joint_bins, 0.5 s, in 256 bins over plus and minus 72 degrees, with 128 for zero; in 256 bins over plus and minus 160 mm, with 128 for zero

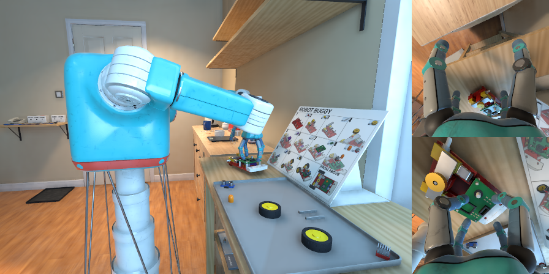R joints 75 9 -59 66 68 -96 152, 483 22 875, 0 0 -100, 8 -100 0, 69, tips 0 -35 123, 35 0 123, 0 47 123, -36 0 124. L joints 77 50 -69 77 -92 87 58, 551 258 913, 0 0 -100, 96 27 0, 126, tips 0 73 123, 72 0 123, 0 -73 123, -72 0 123. Torso joints 429. Base. Camera 63 -761 1111, 27 95 -17, 96 -27 -1

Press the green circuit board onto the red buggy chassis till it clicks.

127 127 127 127 127 129 128 140 128 128 128 128 128 128 128 128 128 128 128 128 128 128 128 128 128 128 128 255 128 128 128 128 128 128 128 128 128 128 128 128 128 128 128 128
